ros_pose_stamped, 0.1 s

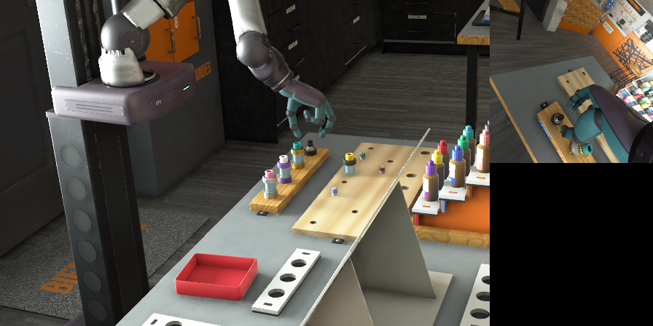R 495 75 76, 0 0 -100, 86 51 0, 39, tips 15 20 124, 23 74 125, 6 74 125, -10 40 66, -21 39 60. Base. Camera 1266 -1505 733, -48 79 -38, 87 49 -8
pose: {position: {x: 0.4954, y: 0.0747, z: 0.0758}, orientation: {x: 0.494, y: 0.869, z: -0.001, w: 0.002}}
gripper: {position: 0.0386}
thumb: {thumb_x: 0.0152, thumb_y: 0.0201, thumb_z: 0.1243}
index: {index_x: 0.0235, index_y: 0.0737, index_z: 0.1254}
middle: {middle_x: 0.0062, middle_y: 0.0737, middle_z: 0.1250}
ring: {ring_x: -0.0100, ring_y: 0.0404, ring_z: 0.0657}
little: {little_x: -0.0212, little_y: 0.0391, little_z: 0.0597}
base: {forward: 0.0000, left: 0.0000, turn_left: 0.000}

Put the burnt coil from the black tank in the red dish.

pose: {position: {x: 0.4895, y: 0.0781, z: 0.0541}, orientation: {x: 0.497, y: 0.868, z: -0.003, w: 0.001}}
thumb: {thumb_x: 0.0154, thumb_y: 0.0204, thumb_z: 0.1242}
middle: {middle_x: 0.0061, middle_y: 0.0737, middle_z: 0.1250}
ring: {ring_x: -0.0100, ring_y: 0.0404, ring_z: 0.0653}
little: {little_x: -0.0210, little_y: 0.0394, little_z: 0.0599}
base: {forward: 0.0001, left: 0.0001, turn_left: 0.000}
